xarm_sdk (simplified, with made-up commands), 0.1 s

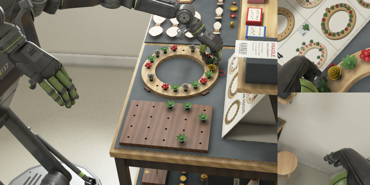R 447 -228 499, 0 0 -100, 100 0 0, 96, tips 15 -12 123, 21 106 124, 4 106 125, -13 107 122, -28 104 102. L 594 518 42, 5 -1 -100, -100 2 -5, 12, tips 16 -27 124, 16 -63 125, 6 -45 63, -10 -43 56, -22 -41 52. Base. Camera 1036 -837 1217, -37 63 -68, 90 43 -9
right.set_servo_cartesian([447.2, -227.5, 498.7, -179.8, 0.0, 90.0])
right.set_gripper_position(850)
right.move_thumb(15.0, -12.0, 123.1)
right.move_index(21.1, 105.6, 124.2)
right.move_middle(4.0, 106.2, 125.3)
right.move_ring(-12.5, 106.7, 121.6)
right.move_little(-28.1, 104.4, 102.2)
left.set_servo_cartesian([593.7, 517.9, 42.3, -177.3, -0.6, -91.3])
left.set_gripper_position(107)
left.move_thumb(16.1, -27.3, 123.6)
left.move_index(16.0, -63.3, 124.6)
left.move_middle(6.5, -45.4, 62.8)
left.move_ring(-9.7, -42.5, 56.3)
left.move_little(-22.3, -41.3, 51.6)
base.move(0.0, 0.0, 0.0)

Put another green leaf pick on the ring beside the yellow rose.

right.set_servo_cartesian([446.3, -227.9, 499.1, -179.9, 0.0, 90.0])
left.set_servo_cartesian([593.0, 518.1, 42.7, -177.2, -0.5, -91.3])
left.set_gripper_position(263)
left.move_thumb(15.0, -14.9, 124.5)
left.move_index(14.5, -77.6, 125.5)
left.move_middle(6.5, -42.4, 68.8)
left.move_ring(-9.5, -41.6, 61.1)
left.move_little(-21.9, -39.6, 56.2)
